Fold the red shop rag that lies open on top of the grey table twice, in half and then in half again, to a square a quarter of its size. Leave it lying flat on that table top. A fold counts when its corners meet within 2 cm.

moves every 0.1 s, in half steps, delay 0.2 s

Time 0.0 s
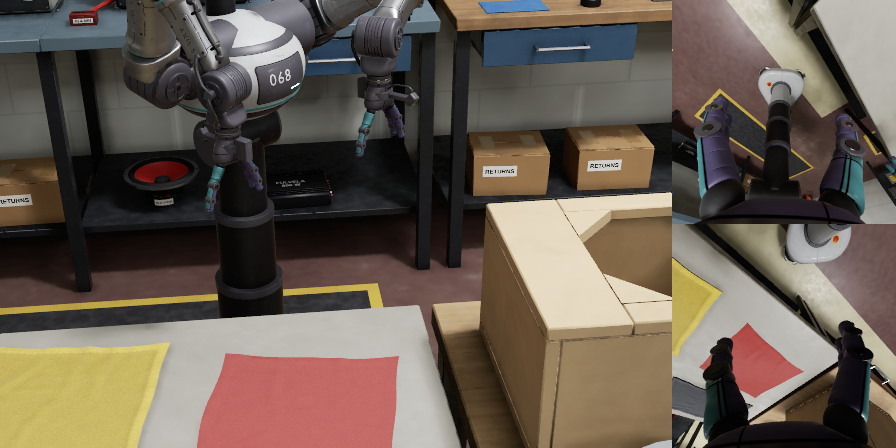C529 R459664576500600500564500577083t500450596i508549597m492549597e431576594 L515656605500600500436500423083t500550596i508451597m492451597e529603658

hold
R504506491500498500500t500504500i500496500m500496500 L496508498492496503500t500496500i500504500m500504500
R513518475500494500500t500507500i500493500m500493500 L493522497480490506500t500493500i500507500m500507500
R524530456500490500500t500510500i500490500m500490500 L487540494466482509500t500490500i500510500m500510500
R534540438500488500500t500510500i500490500m500490500 L482554490453474512500t500489500i500510500m500510500
R537544431500486500500t500509500i500490500m500490500 L479558489447470516500t500491500i500511500m500511500
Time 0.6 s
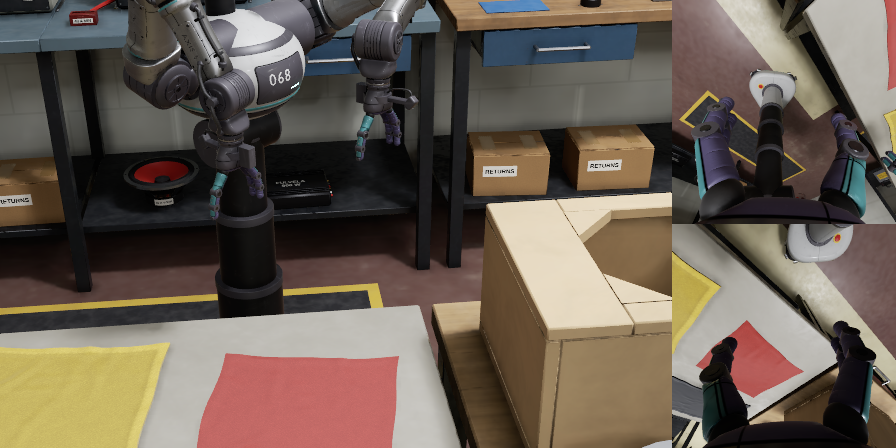C529 R461667572500600500562500579077t500455596i508543597m492543597e433578592 L514659604497599490440491421077t500545596i508456597m492456597e531604659

R536544433500484500500t500507500i500489500m500489500 L478558490447472516500t500493500i500511500m500511500
R532542438500486500500t500506500i500489500m500489500 L477554492452474516500t500495500i500511500m500511500
R529538443498488499500t500505500i500496500m500496500 L477550492458478516500t500495500i500511500m500511500
R528536447498490499500t500506500i500496500m500496500 L479548493459480515500t500494500i500505500m500505500
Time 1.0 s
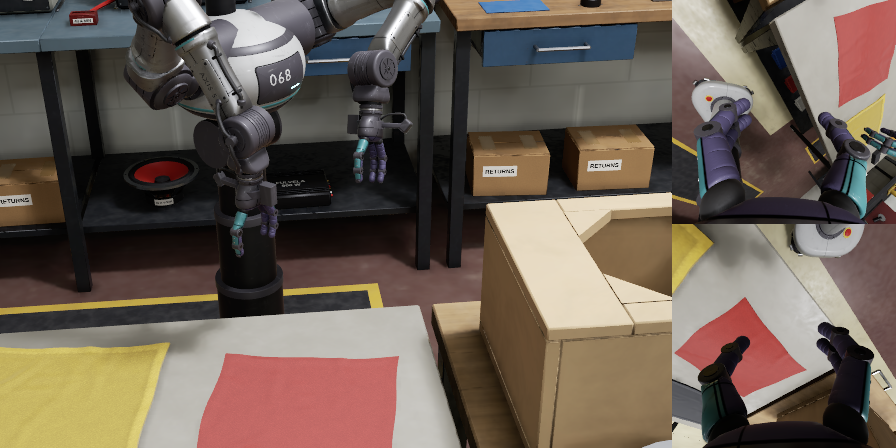C529 R468676558500600500553500585054t500466597i508531597m492531597e440588579 L510671601494588454459455420054t500534596i508469597m492469597e535606664

R530538446500488500500t500499500i500499500m500499500 L481550489454478515500t500493500i500505500m500505500
R534542436500486500500t500508499i500489498m500489498 L480554487447472516500t500492500
R537546431500484500500t500498500i500499500m500499500 L478560486444470517500t500498499i500505499m500505499
R538546429498484499500t500502500 L476562485443470516500t500484496i500515496m500515496
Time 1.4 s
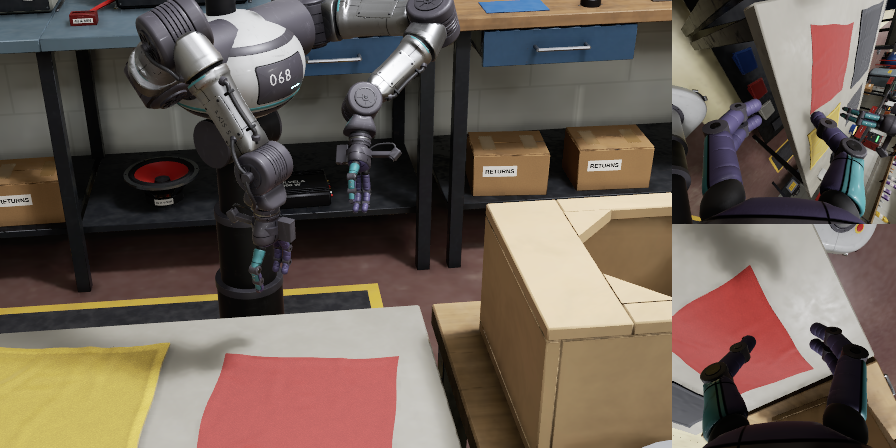C529 R475684546500600500546500589046t500470597i508526597m492526597e444599571 L505682599493569428478428434039t500527596i508477597m492477597e542625667

R534540436498486499500t500506499i500499500m500499500 L479556489450472515500t500497500i500500499m500500499
R527532448498490499500t500503500i500502500m500502500 L481546494459478513500i500496501m500496501
R517520466500494500500t500501500 L486530496473488506500
R506508485i500502500m500502500 L492512499488496501500
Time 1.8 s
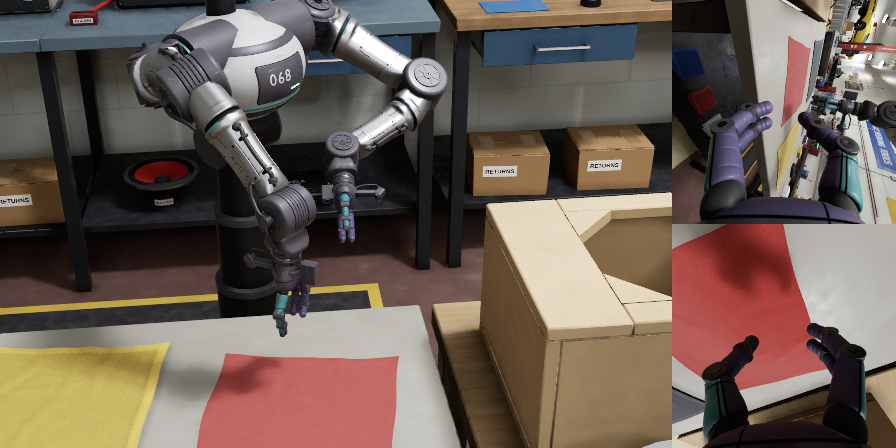C529 R482694532500600500536500593037t500475596i508523597m492523597e450617565 L501694596505537407499407463023t500518595i508484595m492484595e537659673

Li500499500m500499500
hold
L500500500500500500500
R500504500 L500506500
R500518500e500518500 L499518502e501516498
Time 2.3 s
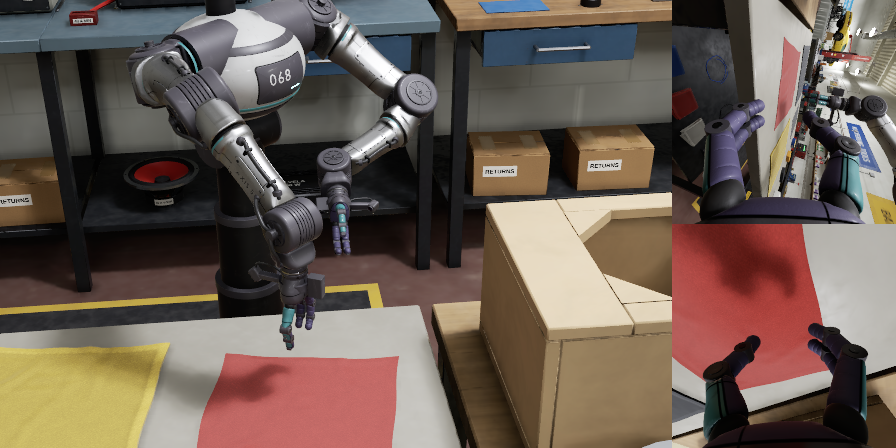C529 R483696529499600500534500594040t500474596i508525597m492525597e452623564 L500696596508529405502404471031t500521596i508479597m492479597e533667675

R500536500e500534500 L499534502e501534498
R500546500e500544500 L500546500e501544498
R500546500e500544500 L500546500e498544499
R500538500e500538500 L500538500e500540500
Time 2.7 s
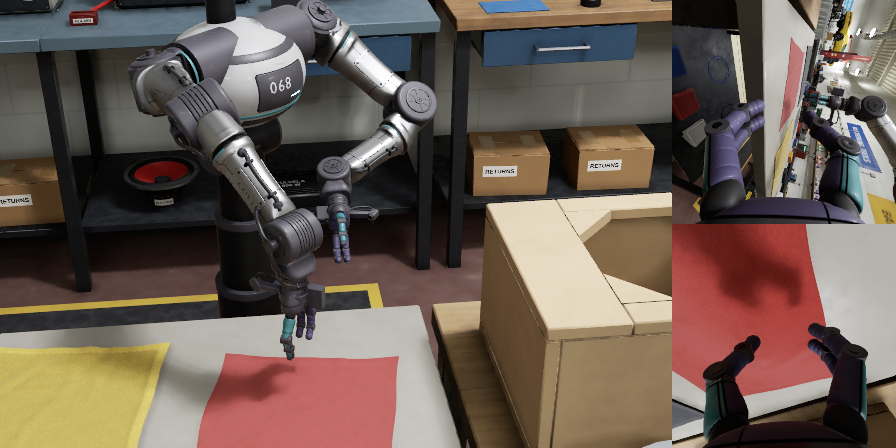C529 R483701529500600500534500594040t500474596i508525597m492525597e452627564 L500702596508529405502404471031t500521596i508479597m492479597e533671675

R500524500e497526501 L500524500e503532499
Le503514499
hold
hold
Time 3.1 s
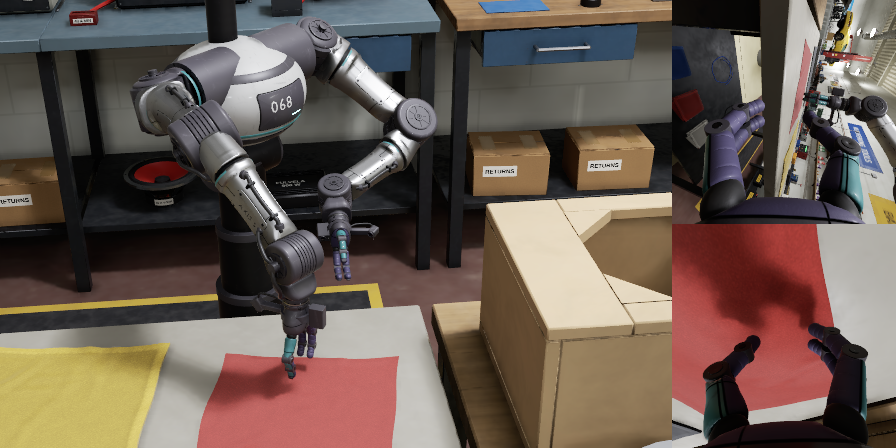C529 R483708529500600500534500594040t500474596i508525597m492525597e452636564 L500709596508529405502404471031t500521596i508479597m492479597e533679675

hold
hold
R500502500
R500506500
R499508502
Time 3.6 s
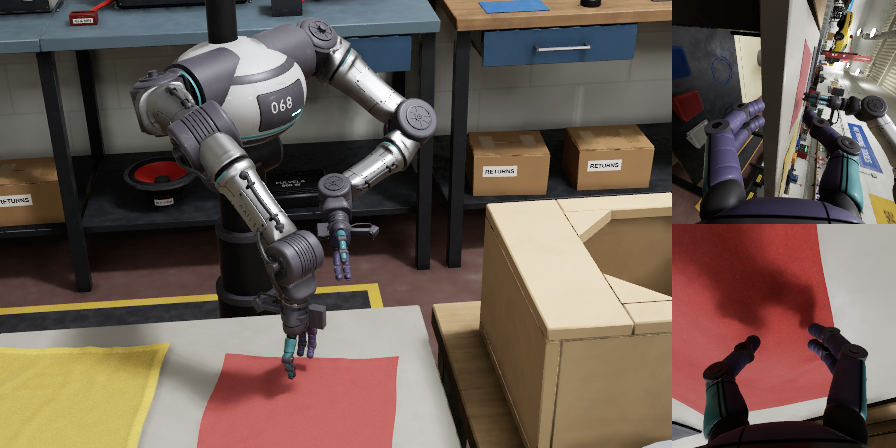C529 R484708529500600500534500594040t500474596i508525597m492525597e452636564 L500709596508529405502404471031t500521596i508479597m492479597e533679675

R499510502
R500510500
R500510500
R500510500
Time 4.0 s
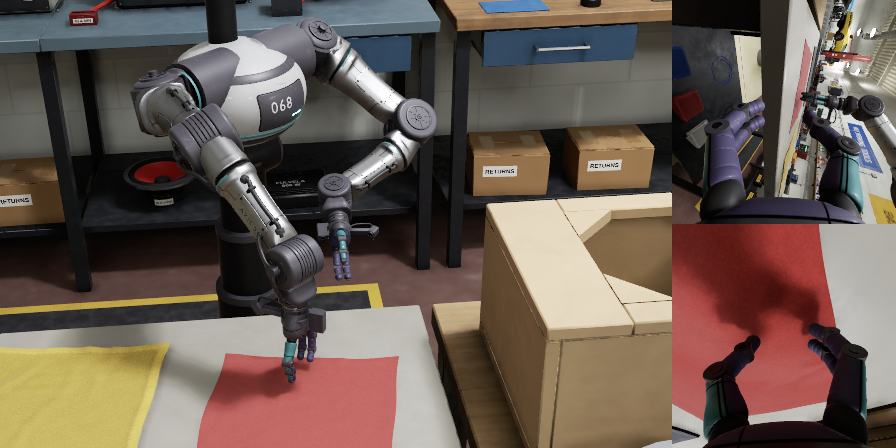C529 R484710529500600500534500594040t500474596i508525597m492525597e452638564 L500709596508529405502404471031t500521596i508479597m492479597e533679675

R500510500
R500510500
R499510502
R499510502
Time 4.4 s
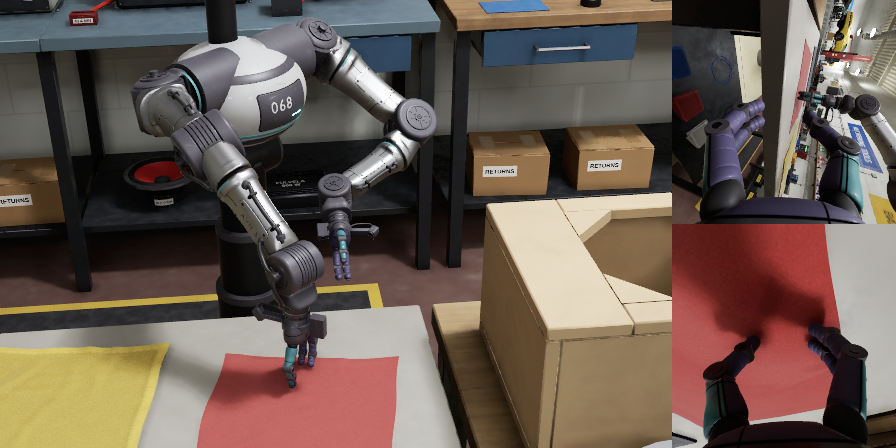C529 R484712529499600500534500594040t500474596i508525597m492525597e453639564 L500709596508529405502404471031t500521596i508479597m492479597e533679675

R500500500
hold
hold
hold
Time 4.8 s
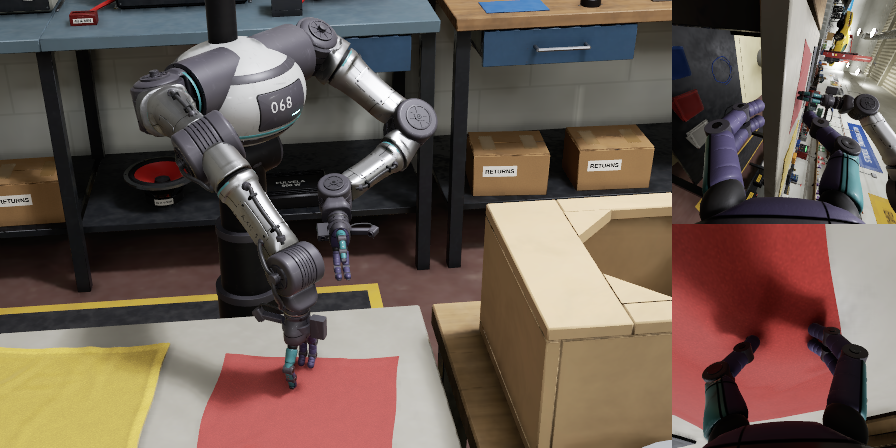C529 R484712529500600500534500594040t500474596i508525597m492525597e453640564 L500709596508529405502404471031t500521596i508479597m492479597e533679675

hold
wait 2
R498502504500498500500
R494502515500494500500t500500499m500501500
R488502532500488500500i500501500
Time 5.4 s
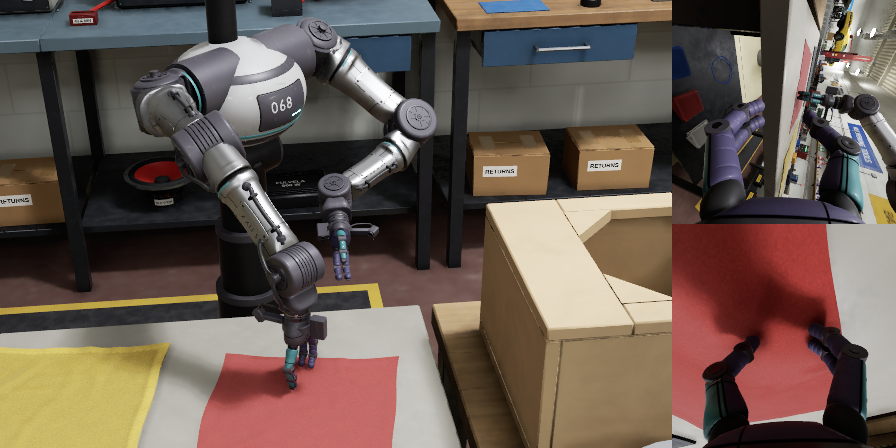C529 R484712529500600500534500594040t500474596i508525597m492525597e453640564 L500709596508529405502404471031t500521596i508479597m492479597e533679675

R485502550498482499500
R482502562500476500500
R479502567500474500500t500500501m500502501
R478502569500474500500
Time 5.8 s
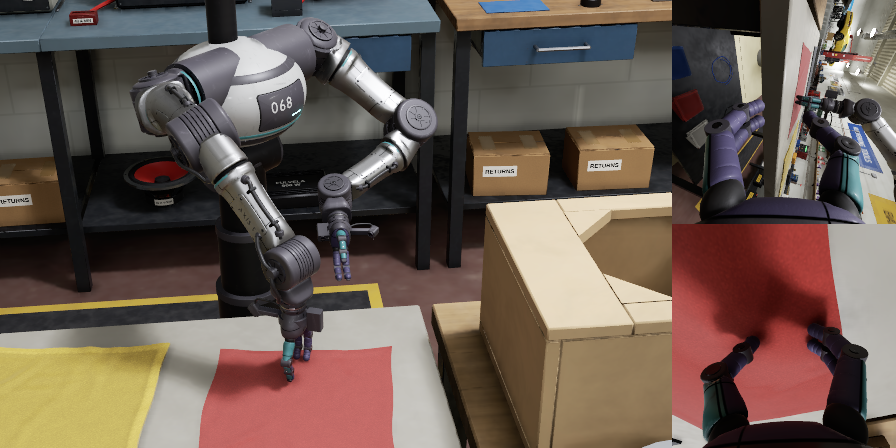C529 R482713535500600500527500596039t500474595i508524596m492524596e451633564 L500709596508529405502404471031t500521596i508479597m492479597e533679675

R478502569500474500500i500502501
R477504567500474500500m500503501
R482504556500478500500
R486504542500484500500
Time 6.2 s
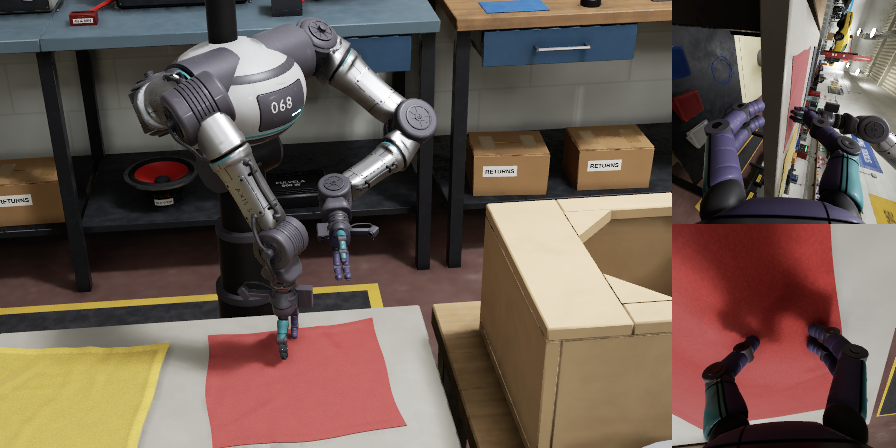C529 R478713549500600500508500600040t500474596i508525597m492524597e450624567 L500709596508529405502404471031t500521596i508479597m492479597e533679675

R491504525i500503501m500504501
hold
Rt500501499
R500504500499498502500
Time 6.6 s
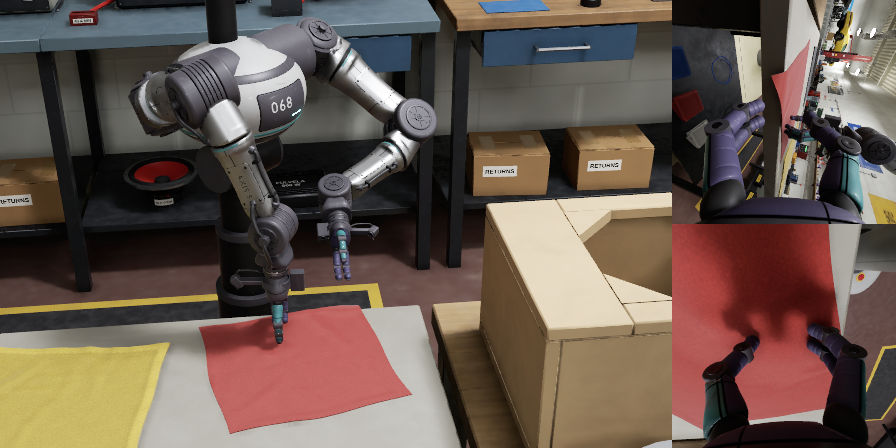C529 R475713558500600500496500600040t500474596i508524597m492524597e452620569 L500709596508529405502404471031t500521596i508479597m492479597e533679675

Rm500504500
Ri500503500
hold
hold
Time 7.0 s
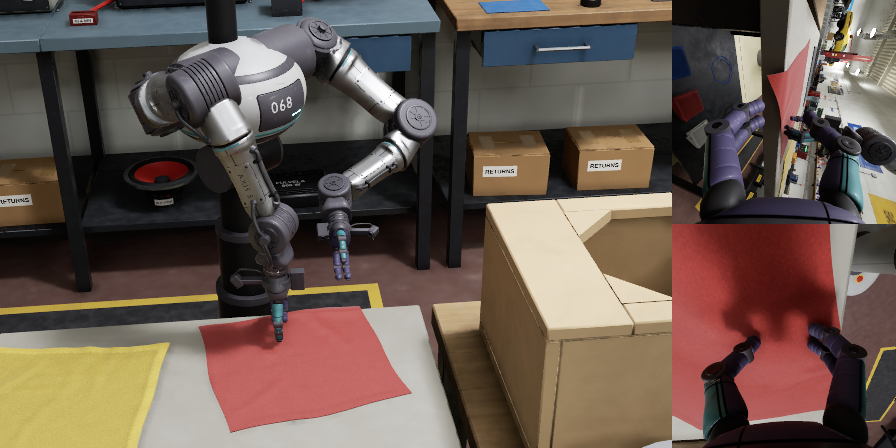C529 R475712558500600500495500600039t500475595i508525597m492525597e452620569 L500709596508529405502404471031t500521596i508479597m492479597e533679675

R500486500t500503500i500497500m500498500 L500506491
R494470499t500506500i500493500m500493500 L499514482
R467466501498500499500t500509501i500489500m500489500 L499522473
R437470503t500504500i500494500m500493500 L499528467
R417482505t500515495i500489497m500489497 L498528464
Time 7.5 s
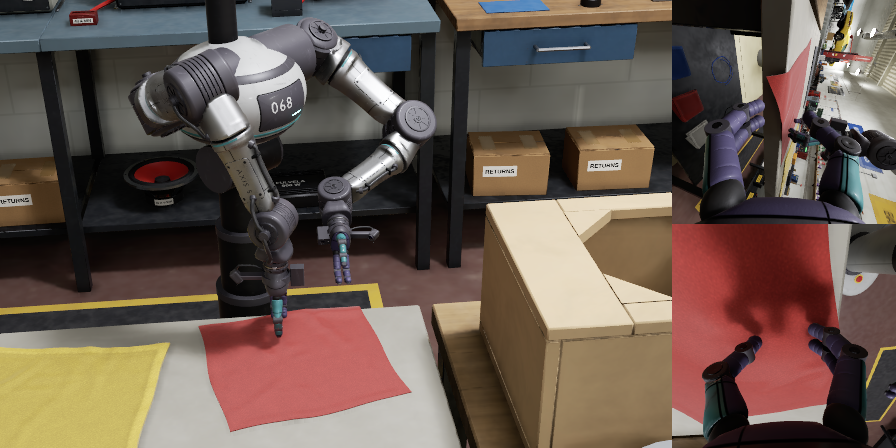C529 R474710558500600500495500600036t500477595i508523597m492524597e451618570 L500710594508529405502404471031t500521596i508479597m492479597e532680674

R408494506t500501500i500499500m500499500 L500526465
R410504506500498500500t500502501i500497501m500498501 L500520465
R421512505t500507499i500493499m500493499 L500514465
R448524503t500522489i500482493m500482493 L502506466
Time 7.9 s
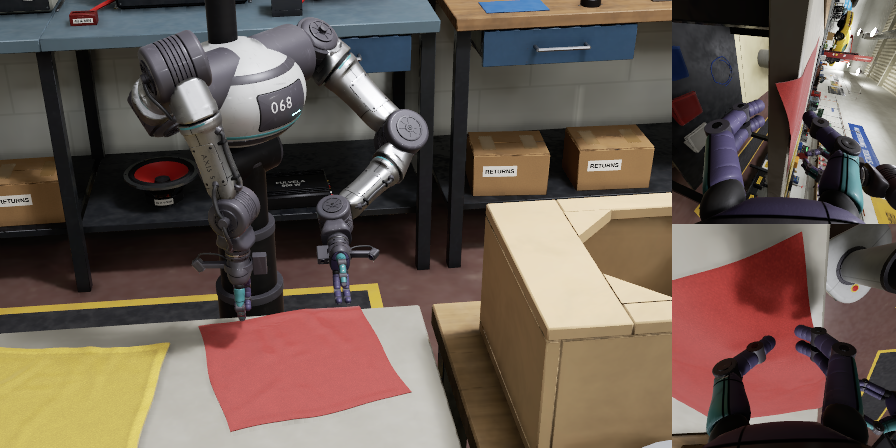C529 R458706559500600500495500600015t500488594i508513595m492514595e442611570 L500716587508529405502404471031t500521596i508479597m492479597e528682669

R475532502t500499500i500499500m500499500 L503500469
R491530500t500491503i500506502m500505502 L503496473
R498522499 L502496481
R500512500
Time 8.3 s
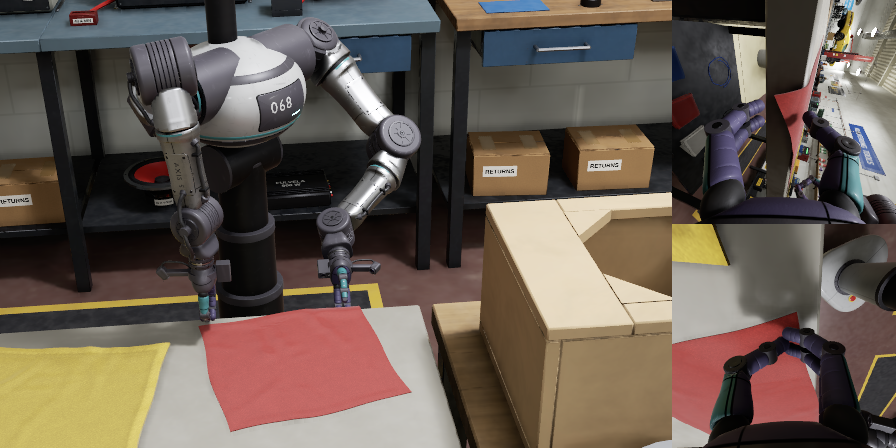C529 R447710560500600500495500600000t500498591i508504594m492505593e440613569 L500718579508529405502404471031t500521596i508479597m492479597e524683663

Rm500503501 L501500498
Rt500497502i500504502m500504502 L501500498
Rt500496502i500505502m500505502
Rt500498502i500502502m500502502 Lt500498500i500502500m500502500
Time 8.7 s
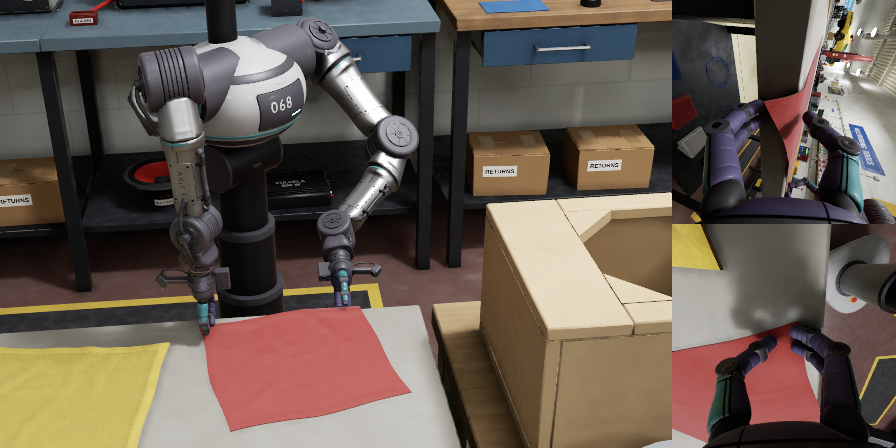C529 R446713560500600499494501600010t500489595i508510595m492510595e442615568 L500717577508529405502404471031t500521596i508479597m492479597e523682661

Rt500502501i500498501m500498501 Lt500495500i500505500m500505500
Rt500503501i500497501m500497501 Lt500495500
Ri500497501m500497501 Lt500494500i500505500m500505500
Rt500504501i500496501m500496501 Lt500494500i500505500m500505500
R500506500t500504501i500496501m500496501 Lt500494500i500505500m500505500
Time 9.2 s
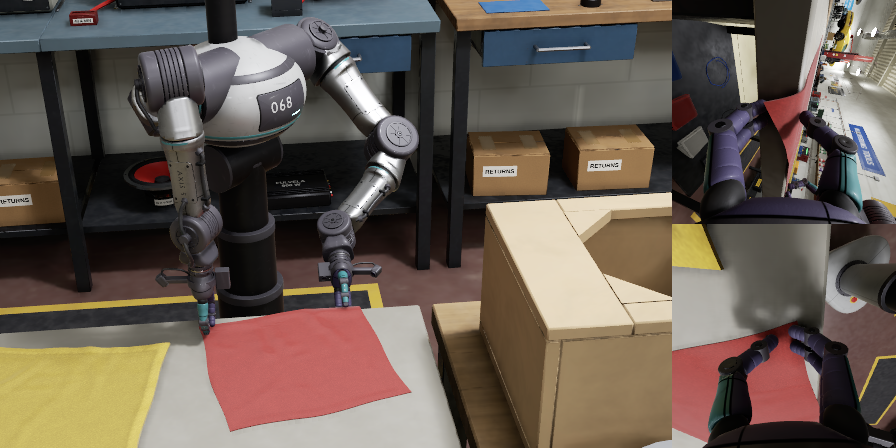C529 R447713560500600499494501600007t500490595i508509596m492509596e442615568 L500717577508529405502404471024t500518596i508482597m492482597e523682661

Ri500496500m500496500 Lt500494500i500505500m500505500
Rt500499500i500495500m500495500 Lt500494499i500505500m500505500
Rt500499500i500494500m500495500 Lt500493499i500505500m500505500
Rm500495500 Lt500498499i500505500m500505500
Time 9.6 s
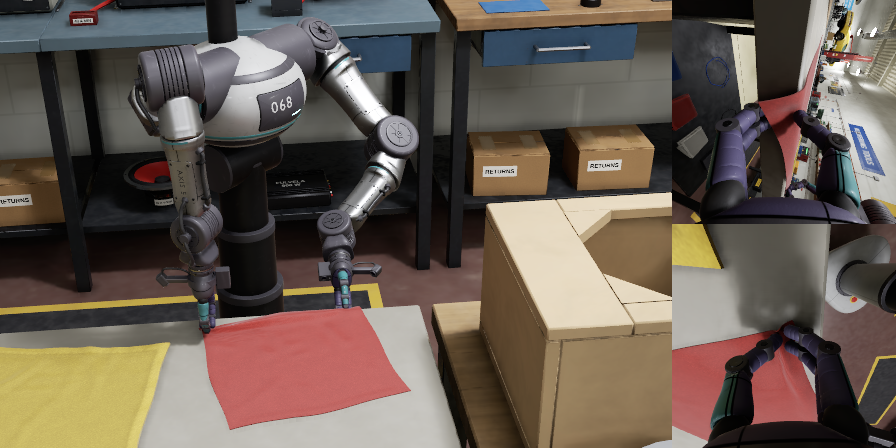C529 R447712560500600499494501600000t500493596i508505597m492505597e442615568 L500717577508529405502404471014t500513597i508488597m492488597e523682661

Rt500501500i500499500m500497500 Li500505500m500505500
Rt500515492i500489494m500490494 Li500505500m500505500
Rt500526481i500480486m500481486 Li500505500m500505500
Rt500530472i500474479m500476479 Li500505500m500505500
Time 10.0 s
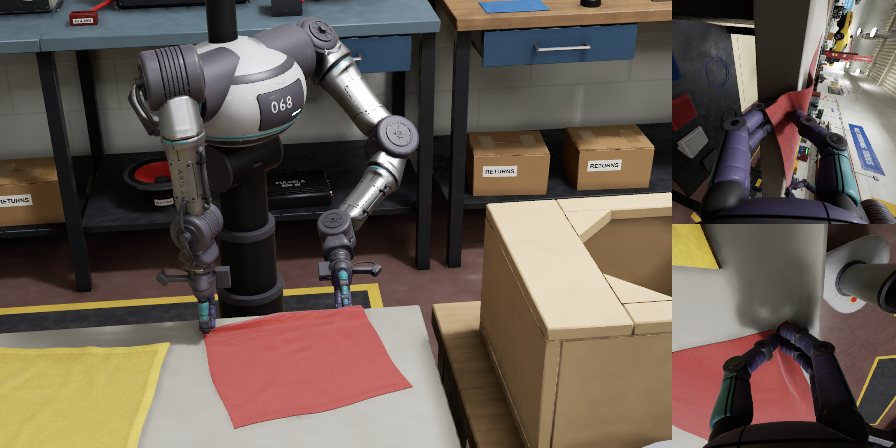C529 R447712560500600499494501600000t500492596i508502597m492501597e442615568 L500717577508529405502404471007t500511596i508493597m492493597e523682661

Rt500527475i500477482m500478482 Li500506500m500506500
Rt500519483i500483486m500484487
Rt500505499i500494497m500494497 Lt500485493i500510494m500510494
Rt500502503i500495498m500494498 Lt500473483i500519486m500519486
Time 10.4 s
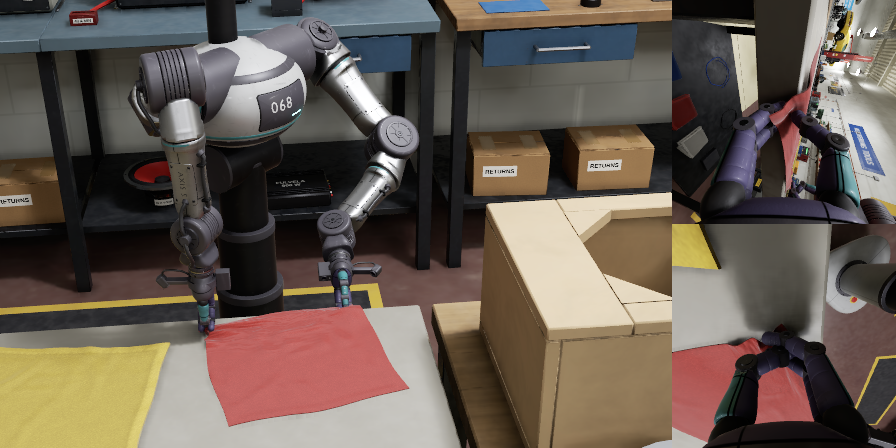C529 R447713560500600499495501600000t500515580i508485585m492484585e442616568 L500717577508529405502404471001t500511596i508499597m492499597e523682662

Rt500503504i500491496m500491495 Lt500468473i500523479m500523479
Rt500504501i500489492m500489492 Lt500471475i500521481m500522481
Rt500480515i500515508m500515508 Lt500474477i500520483m500521482
Rt500480513 Lm500519484
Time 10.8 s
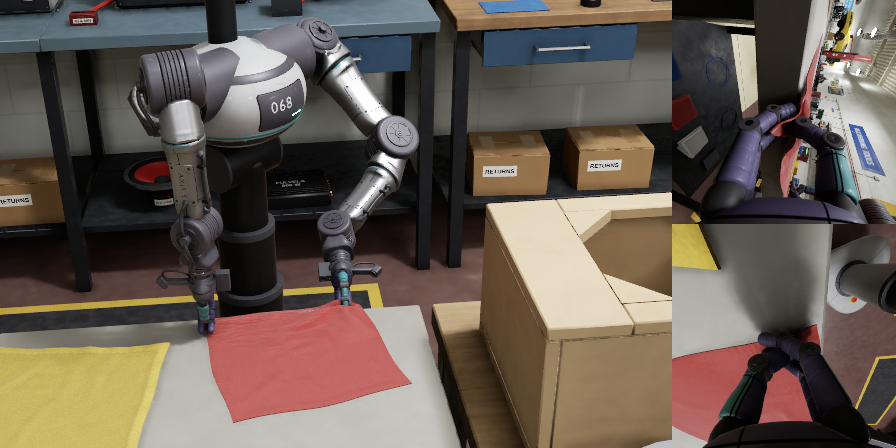C529 R447713560500600500495500600000t500518583i508486589m492486589e442616568 L500717577508529405502404471000t500505594i508504594m492503595e523682661

Rt500480511i500515507m500516507
Rt500503497i500491494m500493495 Lt500476479
Rt500516484i500481485m500483486
Rt500518482i500480484m500482485
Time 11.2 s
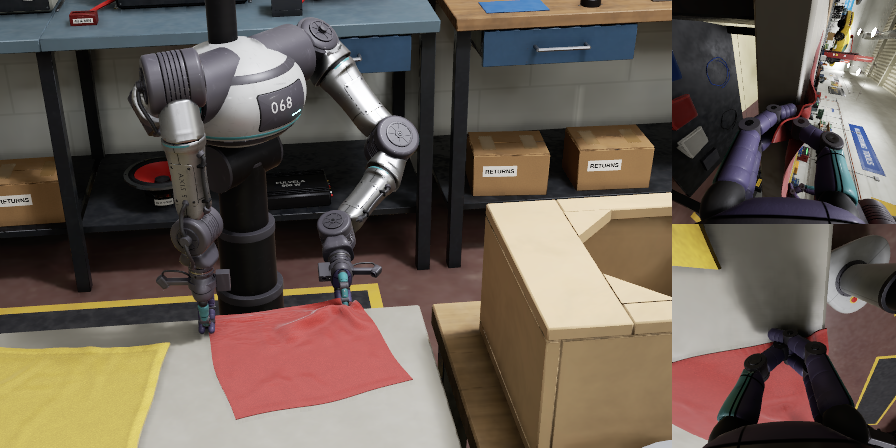C529 R447713560500600499495501600000t500509590i508494594m492492593e442615568 L500717577508529405502404471000t500503593i508504594m492505594e523682661

Rt500515485i500484487m500485488
Rt500510490i500489491m500489491
Rt500505496i500494496m500494496
Rt500480513i500520511m500520511
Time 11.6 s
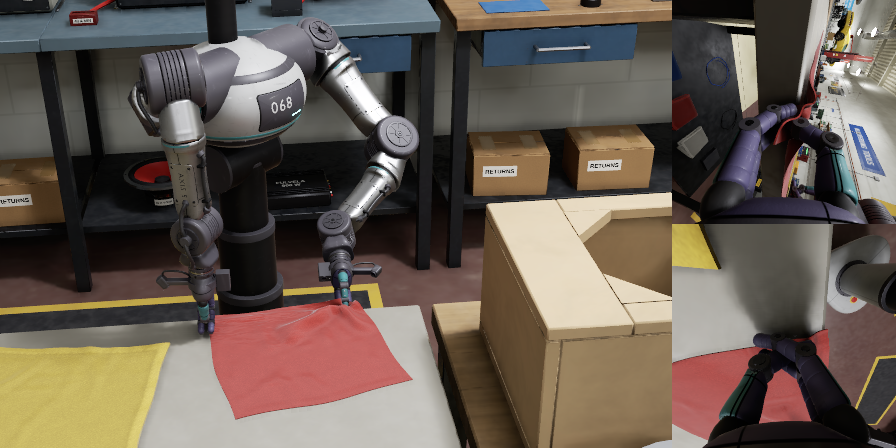C529 R447713560500600499495501600000t500518582i508482586m492482586e442616568 L500717577508529405502404471000t500503593i508505594m492504594e523682661

Rt500479513i500520510m500520510
Ri500519509m500519509
Ri500516507m500516507
Rt500492505i500506503m500506503
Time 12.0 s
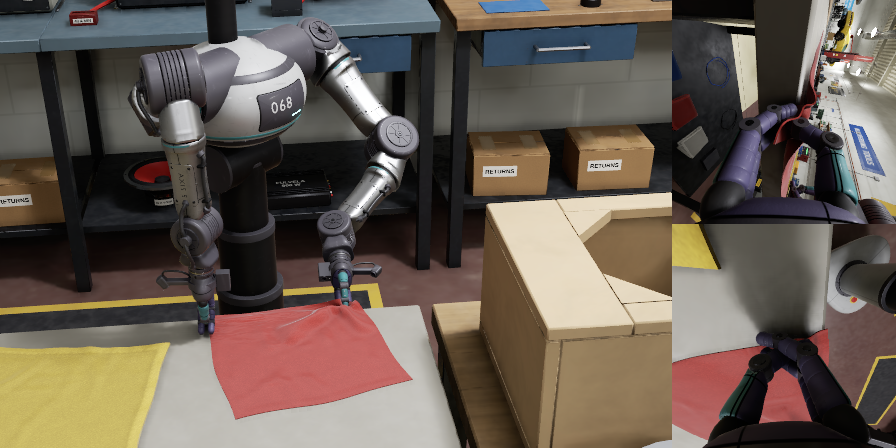C529 R447713560500600499495501600000t500515586i508487590m492487590e442616568 L500717577508529405502404471000t500503593i508505594m492504594e523682661

Rt500507496i500492496m500493497
Rt500516486i500483488m500484489
Rt500519480i500480484m500481485
hold
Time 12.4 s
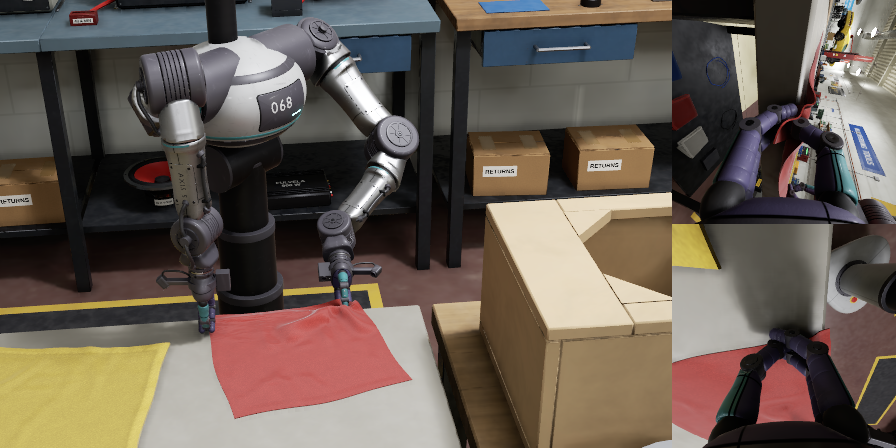C529 R447713560500600499495501600000t500508591i508493593m492493593e442615568 L500717577508529405502404471000t500503593i508505594m492504594e523682661

Rt500513487i500487489m500487489
Rt500506496i500493495m500493494
Rt500479515i500521512m500521512
Rt500479513
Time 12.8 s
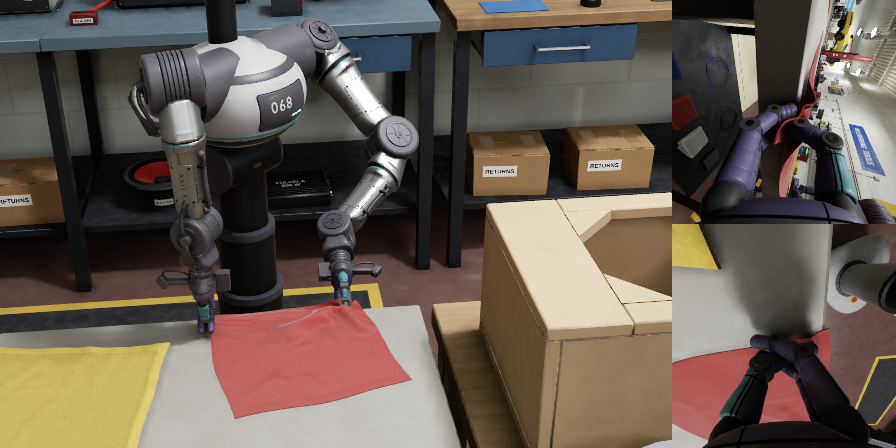C529 R447713560500600499495501600000t500518582i508481585m492481585e442616568 L500717577508529405502404471000t500503593i508505594m492504594e523682661

Rm500520510
Rt500482509i500516507
Rt500492505i500505503m500505503
Rt500507495i500492496m500493497
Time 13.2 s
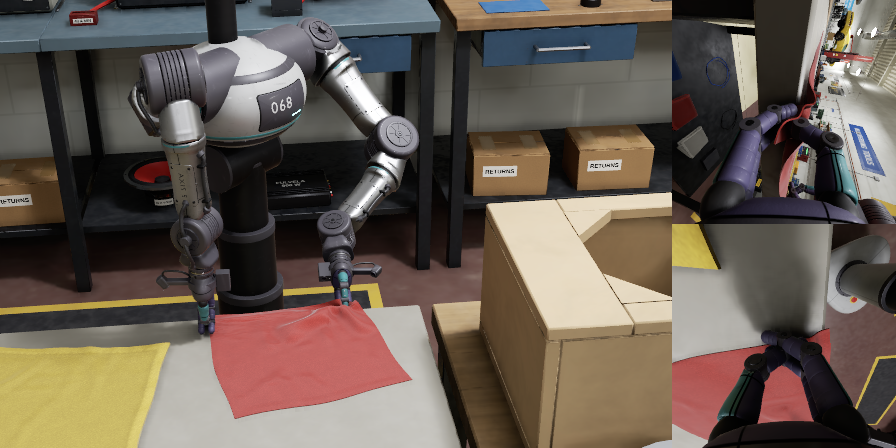C529 R447713560500600499495501600000t500508591i508493593m492493593e442616568 L500717577508529405502404471000t500503593i508505594m492504594e523682661

Rt500517485i500483488m500484489
Rt500520479i500481483m500481484
Rt500517482i500483485
Rt500512489i500487489m500487489
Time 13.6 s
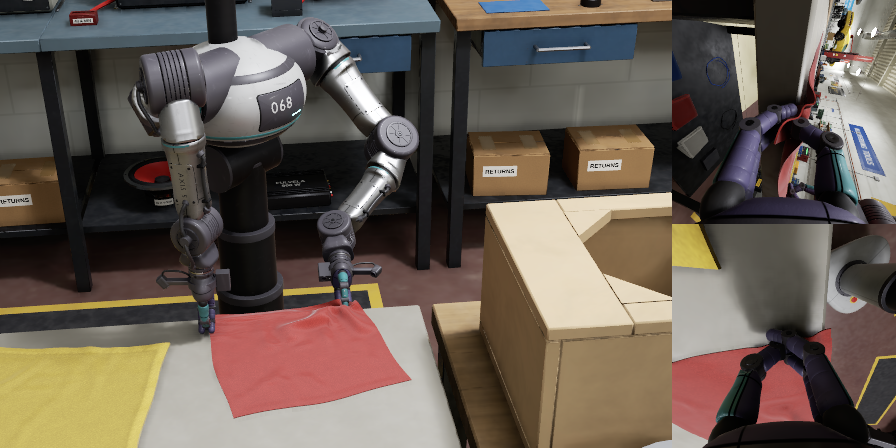C529 R447713560500600499495501600000t500509590i508491592m492490592e442616568 L500717577508529405502404471000t500503593i508505594m492504594e523682661

Rt500505497i500493495m500493494
Rt500479515i500520512m500520512
Rt500480513m500520511
Rt500481511
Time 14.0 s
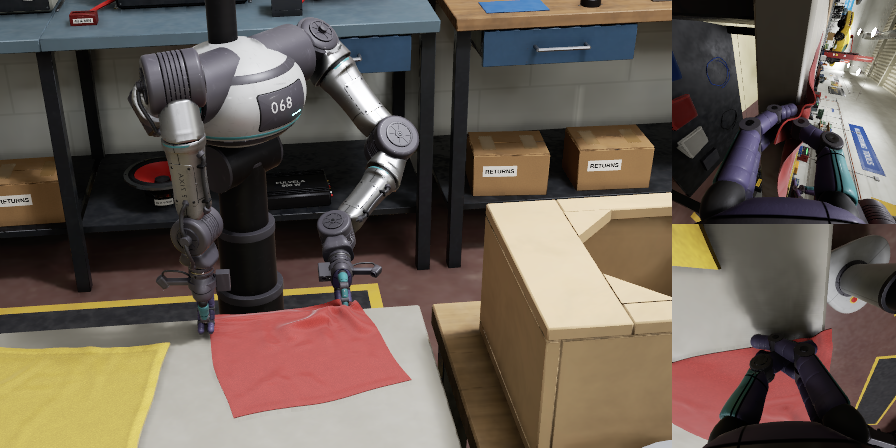C529 R447713560500600500495500600000t500518584i508482586m492482586e442616568 L500717577508529405502404471000t500503593i508505594m492504594e523682661

Ri500516507m500516507
Rt500507494i500494495m500494495
Rt500520480i500480484m500481485
Rt500519480i500480484m500481485
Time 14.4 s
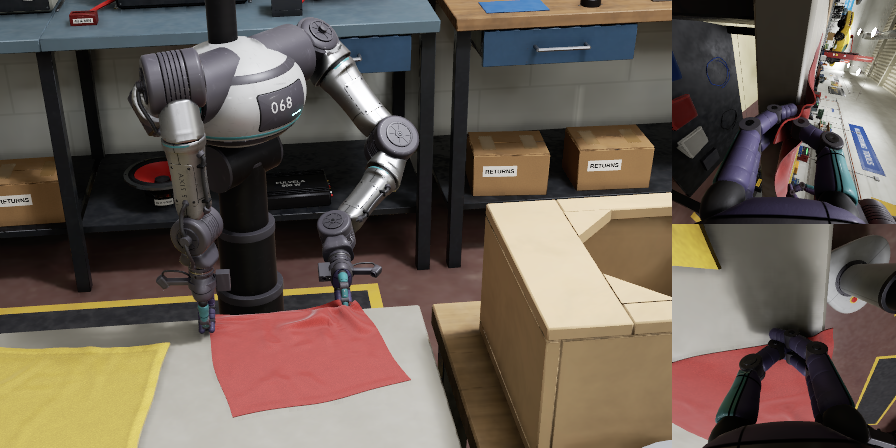C529 R447713560500600499495501600000t500507592i508494594m492494593e442616568 L500717577508529405502404471000t500503593i508505594m492504594e523682661

Rt500515485i500484487m500484488
Rt500509493i500490492m500490492
Rt500479514i500519511m500518511
R500498500i500520511m500520511
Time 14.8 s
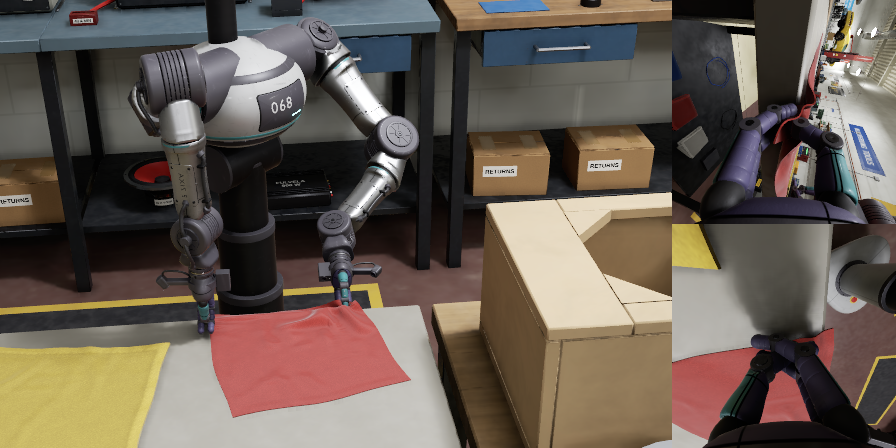C529 R447713560500600499495501600000t500519582i508482585m492482586e442616568 L500717577508529405502404471000t500503593i508505594m492504594e523682661

R500490500t500478511i500522510m500521510
R499482502t500474510i500522508m500524508
R500480504t500476506i500522504m500522504
R504484506i500518503m500518503
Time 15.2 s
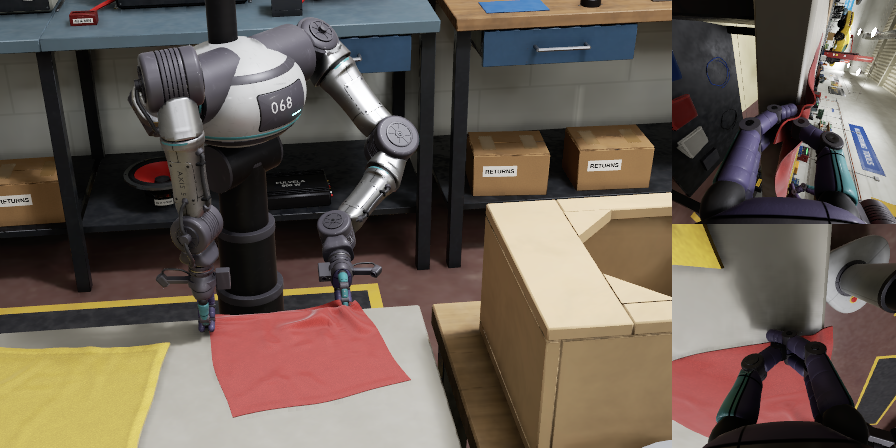C529 R447712560500600499495501600000t500506591i508495593m492494593e442615568 L500717577508529405502404471000t500503593i508505594m492504594e523682661

R507488510t500486503
R507494514
R508498517t500499500i500502500m500502500
R508502517
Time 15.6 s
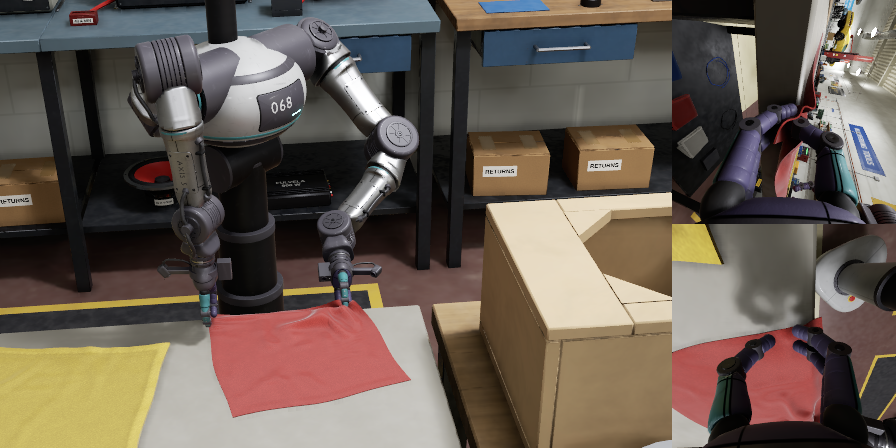C529 R448709562500600499495501600016t500486596i508513597m492513597e441612570 L500717577508529405502404471000t500503593i508505594m492504594e523682661

R504506511
R503510503
R500512500
R500512500
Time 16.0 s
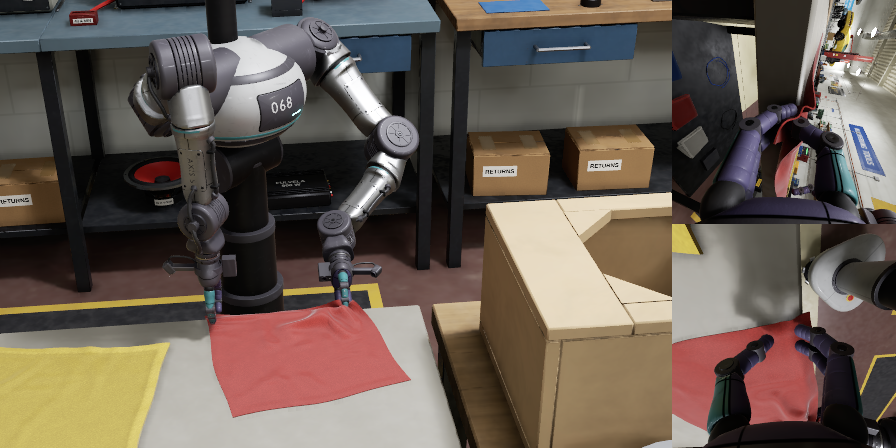C529 R449710564500600499495501600017t500486596i508514597m492514597e445612571 L500717577508529405502404471000t500503593i508505594m492504594e523682661

R500514500
R500512500
R500506500
R500506500
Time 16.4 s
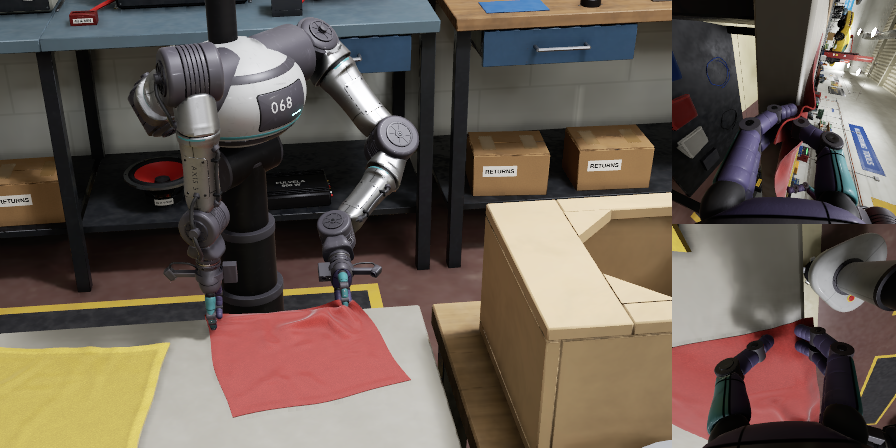C529 R449713564500600499495501600016t500486596i508514596m492514596e448614570 L500717577508529405502404471000t500503593i508505594m492504594e523682661

Rt500499501i500500501
hold
hold
Rm500501501
hold
Ri500501501
Rm500501501
Rt500499501
hold
hold
Ri500501501
Rt500498500
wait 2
Rt500498501i500502502
Rm500502502
hold
Rt500499501m500503501
